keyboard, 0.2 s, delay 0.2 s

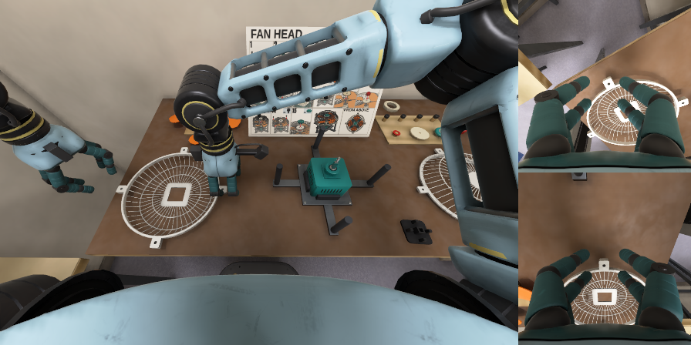R -72 366 208, 1 100 -1, -1 -1 -100, 39, tips 19 -28 131, 19 28 131, -19 28 131, -19 -27 131. L -382 343 211, 0 100 -1, 50 1 87, 39, tips 18 28 131, 19 -28 131, -19 -28 131, -19 28 131. Base. Head 0 57. Camera 445, 0 84 54, 100 0 0

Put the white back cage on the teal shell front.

L> a1 f13 s1 q5
